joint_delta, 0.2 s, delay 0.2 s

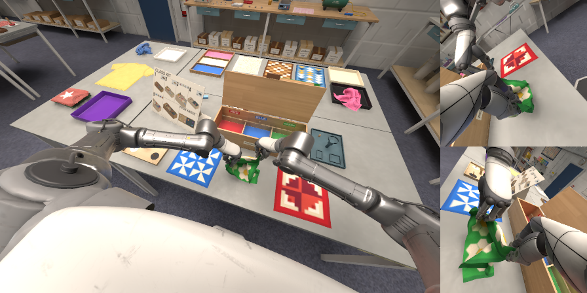R joints 40 39 -64 118 37 -60 25, 536 -25 138, 0 0 -100, 55 83 0, 0, tips 17 40 136, 25 54 136, 7 54 137, -12 51 131. L joints 36 52 -66 124 53 -50 -2, 470 97 108, 0 0 -100, -23 97 0, 0, tips 17 -42 135, 26 -54 136, 6 -53 136, -11 -52 132. Torso joints 855. Base. Head 20 54. Camera 124 25 743, 54 20 -82, 34 -94 0

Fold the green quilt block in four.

R506535527548518470530500t503524491i497489495m499491496r500500500 L519509545525487454602501t503478492i496512495m500507496r500502499 B500500500
